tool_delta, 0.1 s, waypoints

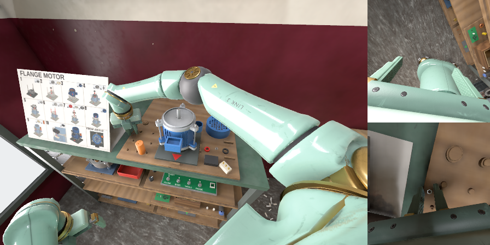R -235 449 425, -4 99 13, 96 0 28, 21. L -334 575 70, 0 100 0, 83 0 56, 110. Base. Head -34 43. Camera 1324, 0 68 74, 100 0 0

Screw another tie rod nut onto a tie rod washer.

R500500500500500501480 L500501499 B501500500 E502500
